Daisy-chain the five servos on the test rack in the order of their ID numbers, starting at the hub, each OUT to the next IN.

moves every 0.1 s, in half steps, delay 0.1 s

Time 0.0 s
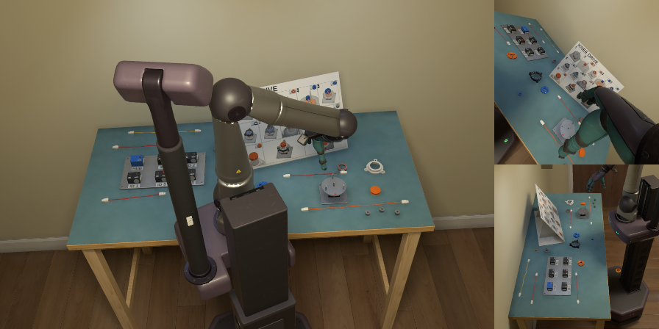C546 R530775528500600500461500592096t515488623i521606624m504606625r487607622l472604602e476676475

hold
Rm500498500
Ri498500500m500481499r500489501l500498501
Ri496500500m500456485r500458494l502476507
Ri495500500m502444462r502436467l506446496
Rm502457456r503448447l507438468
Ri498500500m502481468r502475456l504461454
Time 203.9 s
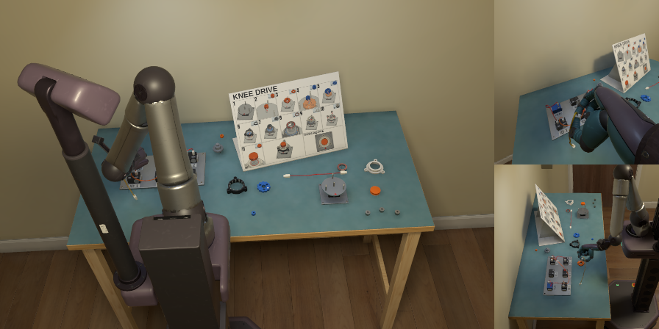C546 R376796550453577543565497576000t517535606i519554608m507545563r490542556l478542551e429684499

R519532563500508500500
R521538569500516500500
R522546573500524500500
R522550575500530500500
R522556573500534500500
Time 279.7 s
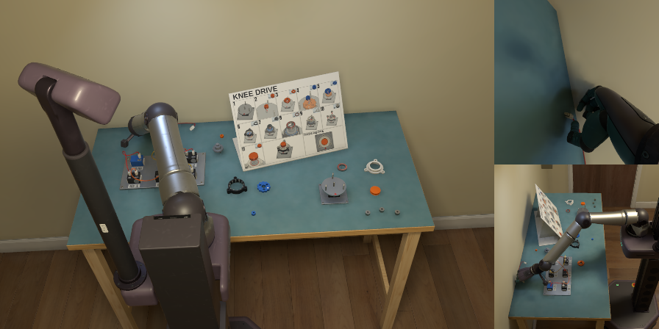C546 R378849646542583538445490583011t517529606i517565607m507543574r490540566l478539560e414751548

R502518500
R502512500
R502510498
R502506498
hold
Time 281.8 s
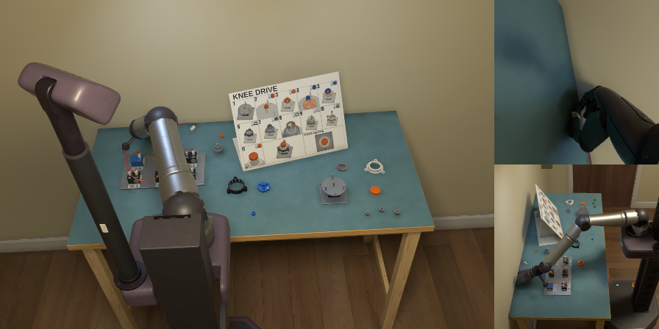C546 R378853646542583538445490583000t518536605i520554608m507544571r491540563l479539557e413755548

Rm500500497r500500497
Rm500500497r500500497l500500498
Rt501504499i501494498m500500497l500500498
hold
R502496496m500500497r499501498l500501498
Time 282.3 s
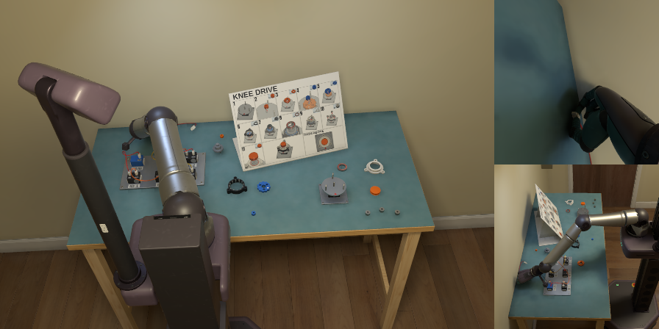C546 R377853646542583538445490583000t517535606i519554608m507544566r491540559l479539553e413755548

R502490496
R504482494
R504472494t500505498i501495497m500501499r500502499l500501499
R508460490
R510444491
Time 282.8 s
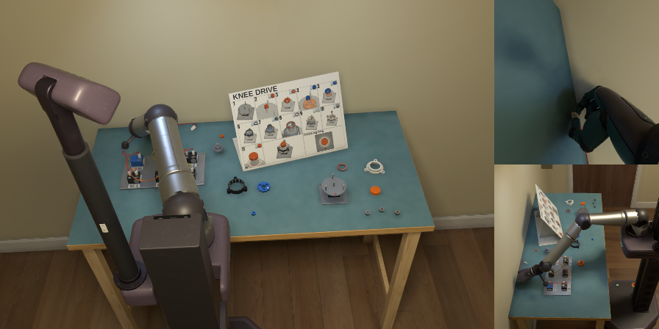C546 R378851645542582538445490583000t518535606i519554609m507544564r490541557l479541551e413753548

R515424487500502500500
R517406483500506500500
R521388481498510500500
R525376479498514500500i501494496r499501499l500501500
R527370477498514500500t501506497i501493495
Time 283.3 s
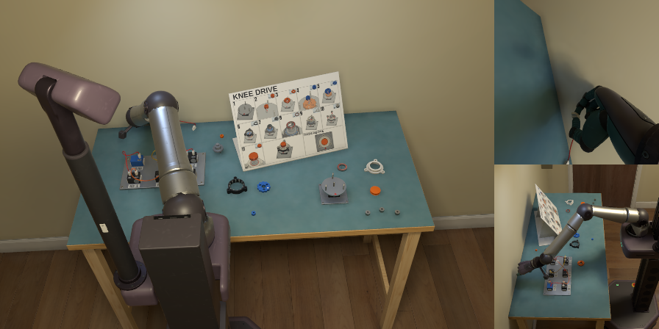C546 R380833643543583537448490585000t517535606i519554609m507545563r490542556l478541551e416738546

R527368475498514500500t501508497i501492495
R521366473498514502500t501509496i501491494
R513366471498514502500t501510495i502490493
R504366466498514502500t501511495
R492368460498514500500
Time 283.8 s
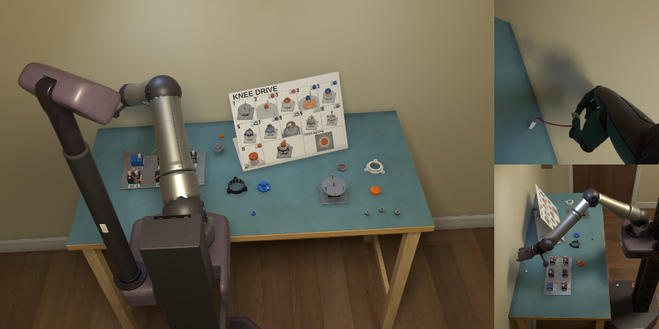C546 R385805638545583531457490590000t517535606i519554609m507545563r489543556l478542551e422719538

R482374451500514500500t502511495
R477382437500516500500
R474400419498516500500
R473418399498514500500
R478444383498514500500
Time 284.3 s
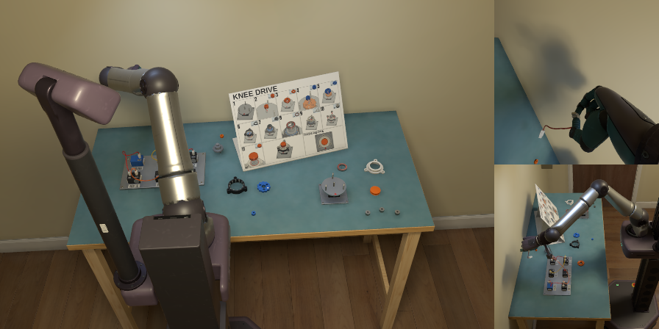C546 R381781625548584526466490594000t517535606i519554609m507545563r489543556l478542551e424705528

R480466371498514500500
R483484365498514500500e487450433
R485494363498516500500
R487496363500516500500
R487498363498516502500
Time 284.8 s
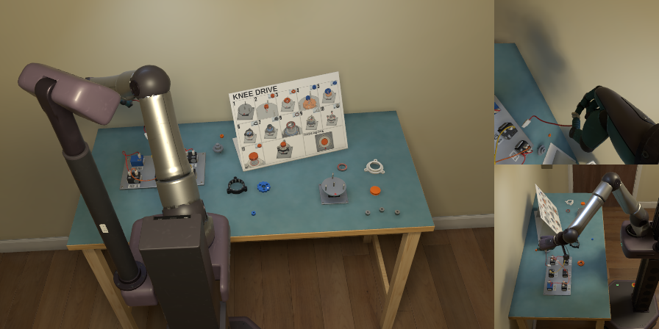C546 R376775601550584521475491596000t517535606i519554609m507545563r489543556l478542551e422693514

R487500363498514502500
R489504363498514500500
R491514363498514500500
R497524364498516500500
R503536368498516500500
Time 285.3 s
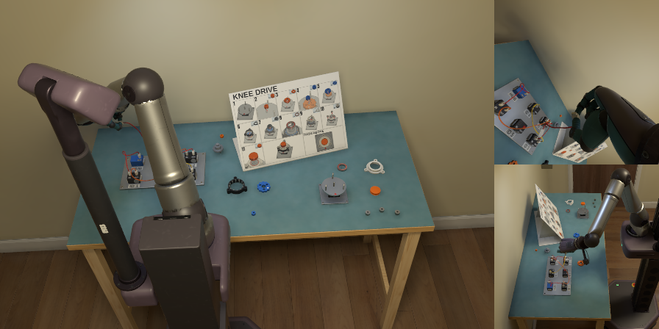C546 R373776573551584516485491598000t517535606i519554609m507545563r489543556l478542551e421686502

R506550372498514500500
R510560378500514500500
R512572382500514502500
R513582393498516502500
R513594405498516502500
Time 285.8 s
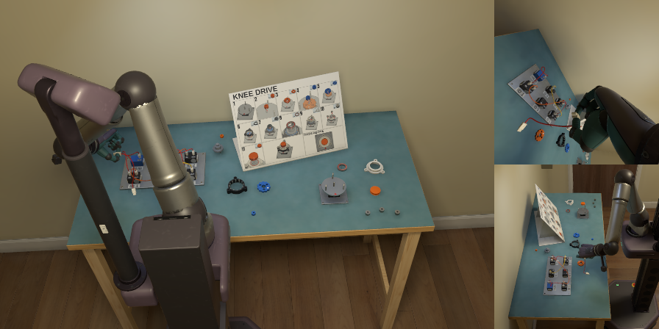C546 R374786546552585510495491599000t517535606i519554609m507545563r489543556l478542551e417686498

R503606432498514500500t501509496
R488616469498514500500t501508496i502491493
R468616506498514500500t501507497i502492494
R448608535500514502500t501506498i501493495
R435598553500514502500t501507497i501492494
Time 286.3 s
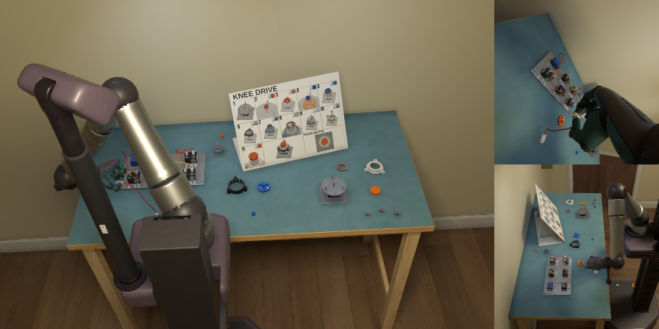C546 R372811535553585503507492599000t517535606i520554608m507545563r489543556l478542551e402696507

R429592563500514502500t501508496i501491494
R427592564500514502500t501510495i502490493
R427592564500514502500t501511495i502489493
R429594561500512502500
R431596561502512502500
